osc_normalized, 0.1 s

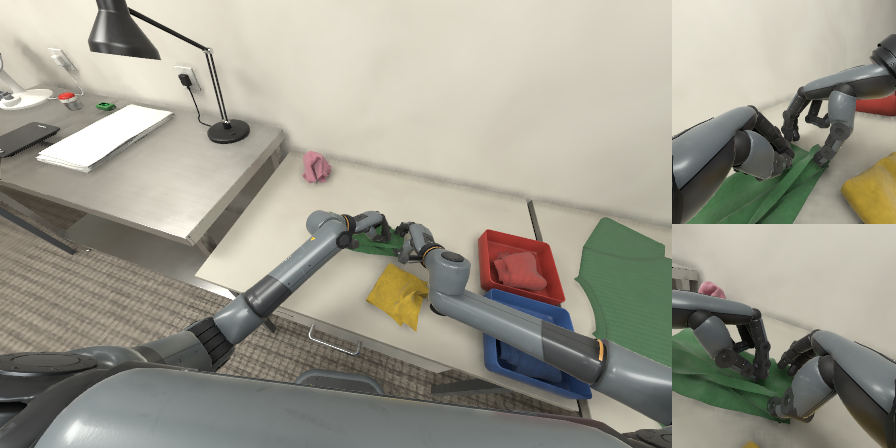R 525 -142 842, 31 36 -88, 95 -19 26, 42, tips 17 17 124, 26 76 125, 6 76 124, -13 40 67. L 535 -100 841, -5 -58 -82, -78 54 -33, 0, tips 16 -45 122, 24 -52 125, 6 -48 123, -13 -40 63. Base. Head 6 52. Camera 125 8 1419, 61 6 -79, 10 -99 0

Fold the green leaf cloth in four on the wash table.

[0.001, 0.002, 0.000, 0.000, 0.000, 0.000, 0.13, 0.000, 0.000, 0.000, 0.000, 0.000, 0.000, 0.000, 0.000, 0.000, 0.000, 0.000, 0.000, -0.003, -0.002, -0.003, 0.000, 0.000, 0.000, 1.00, 0.000, 0.000, 0.000, 0.000, 0.000, 0.000, 0.000, 0.000, 0.000, 0.000, 0.000, 0.000, 0.000, 0.000, 0.000, 0.000, 0.000]
